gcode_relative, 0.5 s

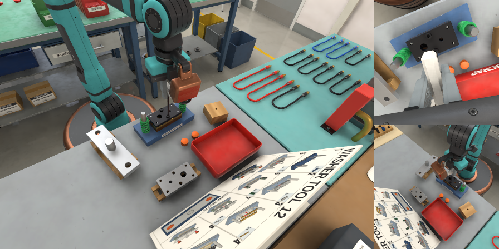R 491 144 168, 1 -2 -100, 5 100 -2, 15. Camera 892 -63 575, -51 37 -77, 52 85 6

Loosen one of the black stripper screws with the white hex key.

G91 G1 X-0.1 Y0.5 Z0.0 A-0.4 B-0.2 C9.0 S0.0
